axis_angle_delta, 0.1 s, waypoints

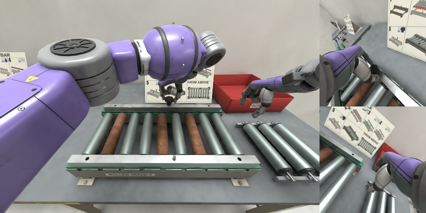R 501 -324 966, 0 0 -100, 100 1 0, 35, tips 15 12 124, 14 81 125, 6 44 74, -10 40 66. L 576 -40 955, 0 -1 -100, -40 -92 0, 21, tips 16 -22 124, 15 -71 125, 6 -45 63, -10 -43 56. Base. Head 0 39. Camera 201 0 1213, 78 0 -63, 0 -100 0

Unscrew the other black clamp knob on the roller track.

right position: 0.0 0.0 -0.2; rotation: -0.19 0.98 -0.03 0.1; thumb: 0.0 0.0 0.0; index: 0.0 0.1 0.0; middle: 0.0 0.0 0.0; ring: 0.0 0.1 0.0
left position: 0.0 0.0 -0.1; rotation: 0.03 0.23 -0.97 0.7; gripper: 0.6; thumb: 0.1 -1.0 -0.2; index: 0.1 1.1 -0.2; middle: 0.0 0.0 0.0; ring: 0.0 0.0 0.0
base: 0.0 0.0 0.0
head: 0.0 -0.2
